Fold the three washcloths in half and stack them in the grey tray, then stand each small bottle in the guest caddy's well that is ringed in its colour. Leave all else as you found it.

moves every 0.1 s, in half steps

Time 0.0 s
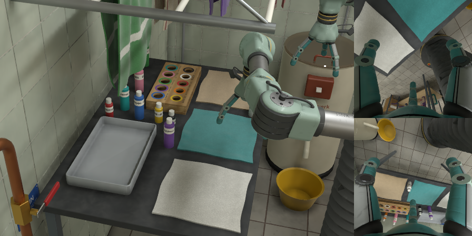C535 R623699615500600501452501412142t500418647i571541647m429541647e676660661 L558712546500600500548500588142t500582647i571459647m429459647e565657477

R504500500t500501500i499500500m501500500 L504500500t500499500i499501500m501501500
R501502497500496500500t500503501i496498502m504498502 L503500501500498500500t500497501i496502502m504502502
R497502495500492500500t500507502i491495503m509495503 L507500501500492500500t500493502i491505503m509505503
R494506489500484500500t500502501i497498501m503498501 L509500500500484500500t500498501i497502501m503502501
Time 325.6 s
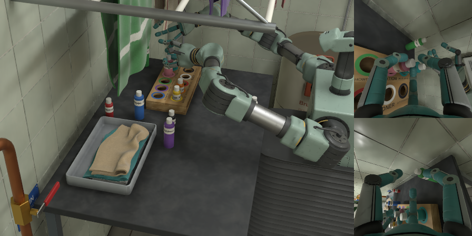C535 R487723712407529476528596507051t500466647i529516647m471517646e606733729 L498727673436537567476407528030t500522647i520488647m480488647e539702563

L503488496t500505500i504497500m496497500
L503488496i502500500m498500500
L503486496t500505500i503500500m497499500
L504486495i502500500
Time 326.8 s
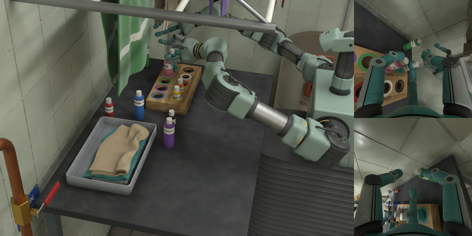C535 R487723712407529476528596507051t500466647i529516647m471517646e606733729 L501720670436536567476407527042t500529647i525486647m475485647e541696560

L508490457
L511490441t500501500i501499500m499500500
L512490425502498499500
L514490417501498497500t500501500i502499500m498499500
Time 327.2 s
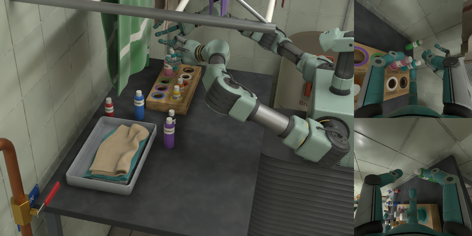C535 R487723712407529476528596507051t500466647i529516647m471517646e606733729 L502719662436536567476407527044t500530647i526485647m474485647e540695552

L514490413
L516490412t500502500e504492418
L518490411e507492417
L518492411499500498500e510492417
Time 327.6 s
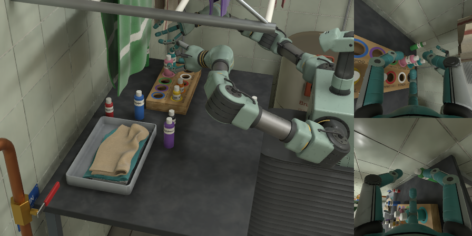C535 R487723712407529476528596507051t500466647i529516647m471517646e606733729 L504718648435537567475407527047t500532647i527485647m473484647e541693538

L518492411498498496500e513494418
L518492411497498495500i501499500m499499500e516494421
L518494411495498496500e519494422
L518494411495498496500t500501500e522496422
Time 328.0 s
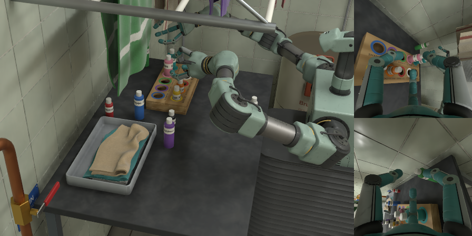C535 R487723712407529476528596507051t500466647i529516647m471517646e606733729 L507717634436539566473408528049t500532647i528484647m472484647e543692525

L518494411495496496500m499500499e524496423
L520494412495496496500i501500499e525500425
L520494412495496496500e529500423
L520494412495498496500e531504422
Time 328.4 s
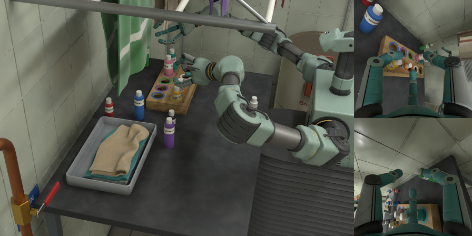C535 R487723712407529476528596507051t500466647i529516647m471517646e606733729 L509717621435542564470409529050t500533647i528484647m471484646e548691513

L520494412495498496500i501499500e534506420
L519494413497498495500e536508424
L519496417495496496500
L517496422495496496500t500501500m499499500
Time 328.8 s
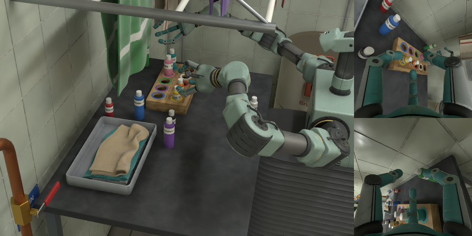C535 R487723712407529476528596507051t500466647i529516647m471517646e606733729 L512716607435544562468410531051t500533647i529483646m471484646e553692500

L516498437
L513498452
L509498470499500498500
hold
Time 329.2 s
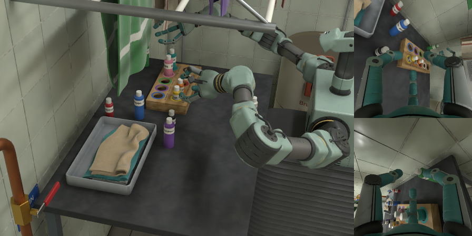C535 R487723712407529476528596507051t500466647i529516647m471517646e606733729 L514716598435546561466411532052t500534647i529483646m470483646e558694493

hold
hold
hold
R498496496
R490496494
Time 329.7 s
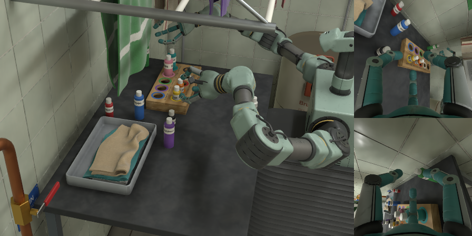C535 R487723712407529476528596507051t500466647i529516647m471517646e606733729 L514716598436547561466412532052t500534647i529483646m470483646e558694492

R481498490
R471500488
R466502487
R460506485
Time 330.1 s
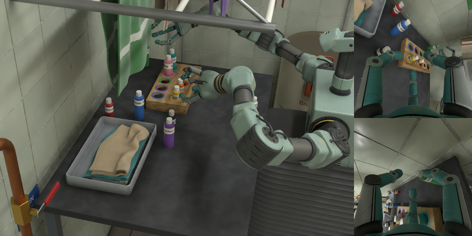C535 R482723710408529476528596507051t500466647i529516647m471517646e602733727 L514716598436547561466412532052t500534647i529483646m470483646e558694492

R459510483
R460514485
R464518488
R469520489501500502500
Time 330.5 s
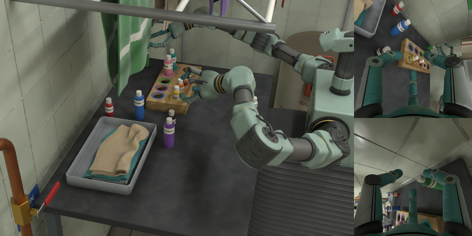C535 R476726708408529476528596507051t500466647i529516647m471517646e596733723 L514716598436547561466412532052t500534647i529483646m470483646e558694492

R477520492
R485516494
R494510497
hold
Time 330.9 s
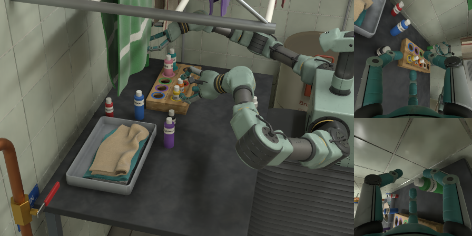C535 R473729707407529476528596507051t500466647i529516647m471517646e594735721 L514716598436547561466412532052t500534647i529483646m470483646e558694492

hold
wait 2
Rt500501500i499499500m501499500
R504498500t500505499i494497499m505497499
Rt500503500i497499500m502498500
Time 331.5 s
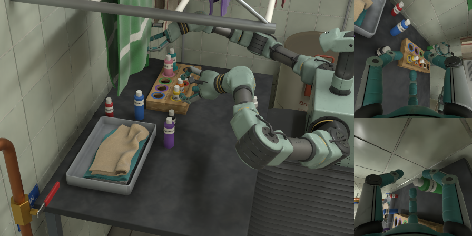C535 R473729707407529476528596508045t500469646i526515646m473516646e594735721 L514716598436547561466412532052t500534647i529483646m470483646e558694492

Rt500505500i496498500m504498500
R504496498t500504500i497498500m503498500
Rm503498500
Ri498499500
Rt500505499i493496498m506496498
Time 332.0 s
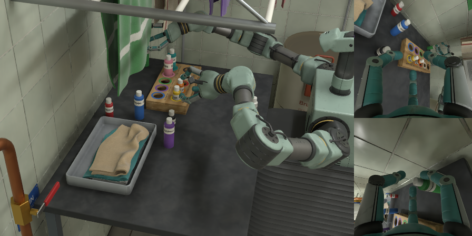C535 R473729707407529476528596508037t500473646i523513646m476514646e594735721 L514716598436547561466412532052t500534647i529483646m470483646e558694492

Rt500501500i499499500m501500500
Rt500504499i495497498m505497499
Rt500499501i501501501m498501501
Rt500502499i497498499m503499499
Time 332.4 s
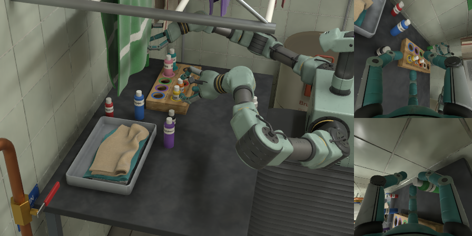C535 R473729707407529476528596508029t500477646i519511645m480511645e594735721 L514716598436547561466412532052t500534647i529483646m470483646e558694492

Rt500500501i501501501m500500501
Rt500502500i498499500m503499500
Rt500505499i494496498m506496498
Rt500501500i499500500m501500500
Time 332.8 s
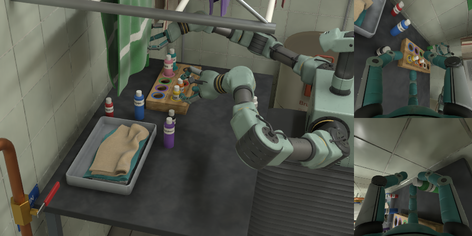C535 R473729707407529476528596508025t500479646i517510645m482510645e594735721 L514716598436547561466412532052t500534647i529483646m470483646e558694492

Rt500503499i496498499m504498499
Rt500504499i495497498m505497498
Rt500507497i491495496m508495496
Ri491495496m508495496
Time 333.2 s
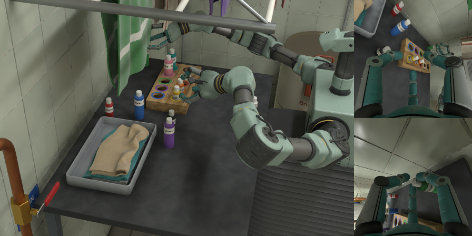C535 R473729707407529476528596508017t500485644i515507645m484508644e594735721 L514716598436547561466412532052t500534647i529483646m470483646e558694492

Rt500505498i490496496m509496496
Ri491497496
hold
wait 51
R502492499499500498500
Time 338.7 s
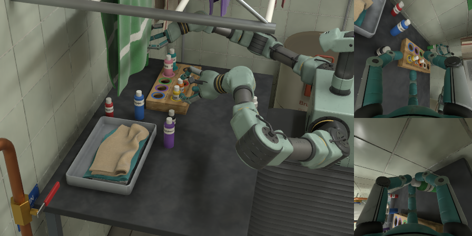C535 R473729707407529476528596508013t500489642i514505644m484506644e594735721 L514716598436547561466412532052t500534647i529483646m470483646e558694492

R501486502498500496500
R501476502497502495500
R504468503496504493500
R510462501497510495500
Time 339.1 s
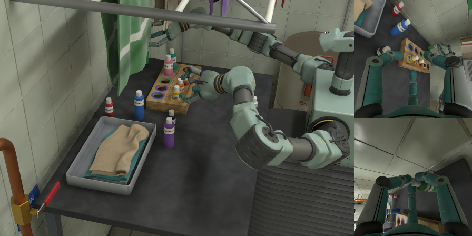C535 R473726708408531476531595506013t500489642i514505644m484506644e593733721 L514716598436547561466412532052t500534647i529483646m470483646e558694492

R516456500498516496500
R524458498500522500500
R528462496500526500500
R528472496500526500500
